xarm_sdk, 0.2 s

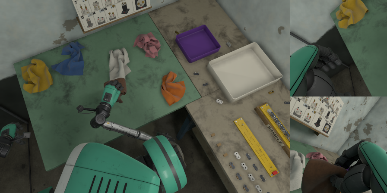R 478 -173 1016, 47 -45 -76, 55 -53 65, 10, tips 16 36 123, 21 61 126, 4 60 125, -13 57 122, -27 57 109. L 453 319 983, 0 0 -100, -100 -2 0, 59, tips 14 -9 124, 21 -84 125, 4 -84 125, -13 -85 122, -28 -87 109. Base. Camera -27 -108 2042, 35 -16 -92, -43 -90 0
right.set_servo_cartesian([478.4, -172.8, 1015.8, 139.6, -0.3, 45.9])
right.set_gripper_position(86)
right.move_thumb(15.7, 36.0, 123.4)
right.move_index(21.0, 60.9, 125.6)
right.move_middle(4.0, 60.4, 125.0)
right.move_ring(-13.0, 57.0, 122.3)
right.move_little(-27.5, 57.2, 108.9)
left.set_servo_cartesian([453.3, 319.2, 983.0, 180.0, 0.2, -89.1])
left.set_gripper_position(526)
left.move_thumb(14.5, -9.5, 124.2)
left.move_index(21.3, -83.8, 125.5)
left.move_middle(4.3, -84.0, 125.2)
left.move_ring(-12.5, -85.1, 121.7)
left.move_little(-27.9, -87.0, 109.5)
base.move(0.0, 0.0, 0.0)

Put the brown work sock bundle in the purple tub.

right.set_servo_cartesian([480.7, -207.9, 1021.2, 139.3, -0.2, 45.8])
right.set_gripper_position(0)
right.move_thumb(15.9, 48.0, 119.4)
right.move_index(20.2, 52.9, 123.2)
right.move_middle(4.2, 56.9, 123.3)
right.move_ring(-12.8, 55.5, 121.8)
right.move_little(-27.4, 57.2, 109.0)
left.set_servo_cartesian([453.5, 319.2, 983.6, 180.0, 0.3, -89.1])
left.set_gripper_position(528)
left.move_thumb(14.6, -9.2, 124.2)
left.move_index(21.3, -84.0, 125.5)
left.move_middle(4.3, -84.2, 125.3)
left.move_ring(-12.5, -85.3, 121.8)
left.move_little(-27.8, -87.0, 109.5)
base.move(0.1, 0.1, 0.0)
